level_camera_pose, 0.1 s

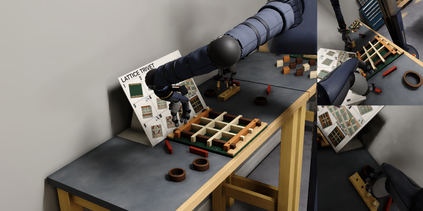R 285 790 2092, 0 100 -1, -97 0 25, 5, tips 15 38 123, 23 57 124, 6 58 125, -10 42 57, -22 41 51. L 37 724 1532, 0 100 0, -63 0 -78, 23, tips 15 -28 124, 24 -66 126, 6 -66 126, -10 -40 66, -21 -39 59. Base. Camera 866, -2 39 92, 100 6 0
R571697773500600499403500525005t500500500i500500500m500500500r500500500l500500500 L509681633500600500437500422023t500500500i500500500m500500500r500500500l500500500 B500500500

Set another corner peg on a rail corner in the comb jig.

R570693769500600499403500523000t499513495i499495498m501491496r500502499l500501499 L509681633500600500437500422024m500499500r500499500l500500499
